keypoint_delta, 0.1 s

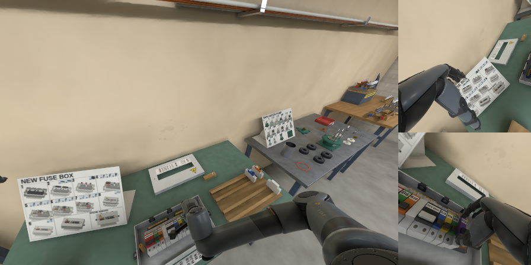R -50 671 288, -1 100 1, -31 -1 95, 24, tips 17 18 123, 26 73 125, 6 45 63, -14 43 56. L -545 302 164, 0 100 0, -1 0 -100, 96, tips 17 13 122, 29 -106 123, 6 -107 125, -18 -107 121. Base. Head -14 34. Camera 1604, 0 56 83, 100 0 0

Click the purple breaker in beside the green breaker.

R500504500495500514504500486t504521495i499479495m500500500r500500500 L500500500t500500500i500500500m500500500 B500500500 E500500
